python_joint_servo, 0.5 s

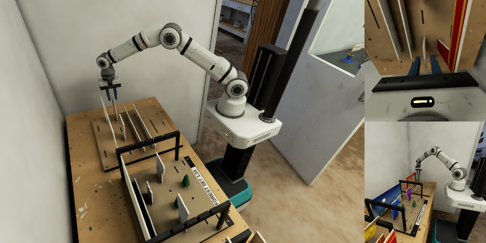R joints 36 53 67 0 60 -124, 613 -401 163, 0 0 -100, 100 -4 0, 26. Torso joints 580. Base. Camera 776 646 816, -41 -66 -63, -87 49 6
arm.servo_j([0.627, 0.931, 1.165, 0.000, 1.046, -2.156])
arm.gripper.move(0.026)
torso.move(0.580)
base.move(0.000, 0.000, 0.000)

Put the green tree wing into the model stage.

arm.servo_j([0.628, 0.966, 1.177, 0.000, 0.999, -2.157])
